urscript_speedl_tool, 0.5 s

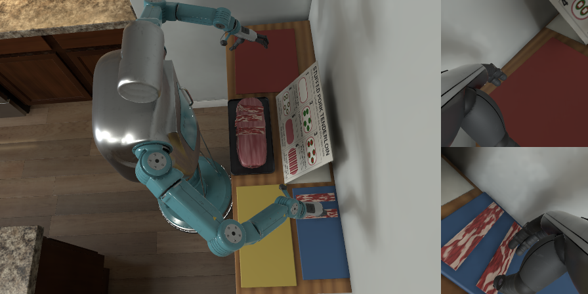R 214 1463 315, 0 100 0, 100 0 4, 46, tips 15 16 124, 21 77 125, 4 77 125. L 0 1384 1054, 0 100 0, -100 0 -4, 96, tips 15 33 110, 21 -125 110, 4 -127 111. Base. Camera 2367, -9 92 38, 100 9 0

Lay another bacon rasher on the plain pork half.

speedl(in_tool([-0.002, -0.001, 0.045, 0.00, 0.00, 0.00]), a=5) # right
rq_move(136) # right
set_thumb([0.000, 0.000, 0.000]) # right
set_index([0.000, 0.000, 0.000]) # right
set_middle([0.000, 0.000, 0.000]) # right
speedl(in_tool([0.000, 0.000, 0.000, 0.00, 0.00, 0.00]), a=5) # left
rq_move(0) # left
set_thumb([0.000, 0.000, 0.000]) # left
set_index([0.000, 0.000, 0.000]) # left
set_middle([0.000, 0.000, 0.000]) # left
set_base([0.000, 0.000, 0.000])
